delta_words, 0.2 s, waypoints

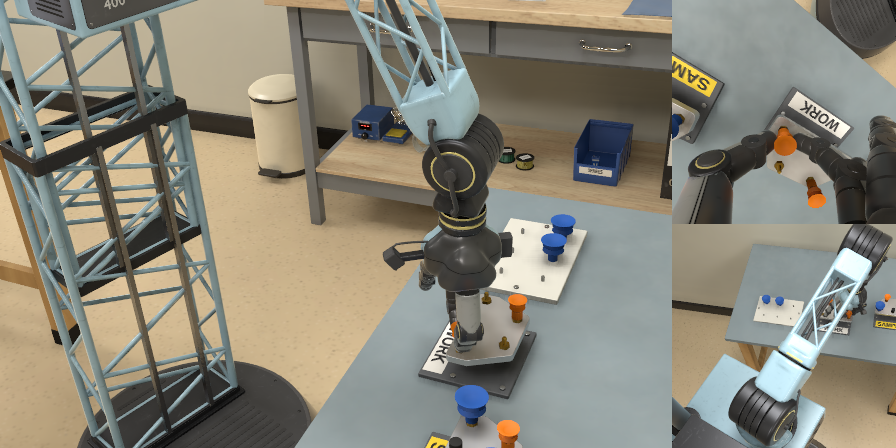R 109 762 950, -1 100 6, -8 -6 99, 16, tips 0 -20 175, 30 108 171, 0 20 177, -30 99 175. Camera 1709, -4 52 85, 100 8 0

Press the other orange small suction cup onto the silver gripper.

R down 2 close 15t500515494i500500500m500476490r500500500
